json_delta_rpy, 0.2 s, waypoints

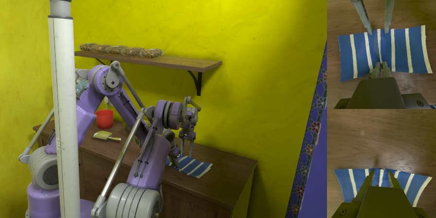R 649 5 820, 0 0 -100, -1 -100 0, 40. L 535 6 816, 46 -1 -89, -2 -100 0, 8. Camera -427 -512 1508, 80 50 -34, 53 -85 2

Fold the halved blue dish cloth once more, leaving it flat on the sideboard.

{"right": {"position": {"x": -0.2, "y": 4.1, "z": -3.5}}, "left": {"position": {"x": 1.3, "y": 0.0, "z": -2.0}, "rotation": {"roll": 0.0, "pitch": 0.2, "yaw": 0.1}, "grip": 0.08}}
